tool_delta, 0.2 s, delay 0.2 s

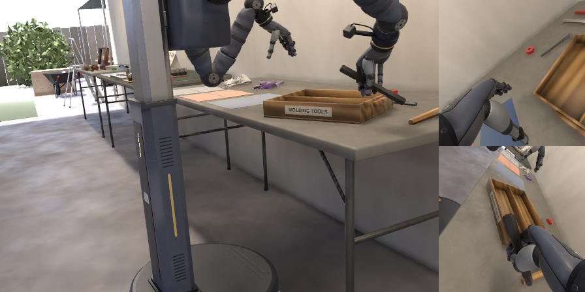R 400 180 1184, 0 100 0, -10 0 100, 0, tips 16 46 120, 21 55 124, 4 54 123, -13 56 121, -28 56 109. L 238 83 1689, 0 100 0, -88 0 -47, 96, tips 15 12 123, 21 -106 124, 4 -106 125, -13 -107 122, -28 -104 102. Base. Camera 1086, -2 25 97, 100 8 0

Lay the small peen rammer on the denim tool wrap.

R490515472500500515500t501509496i500490497m500497499r500499500l501498500 L500500500
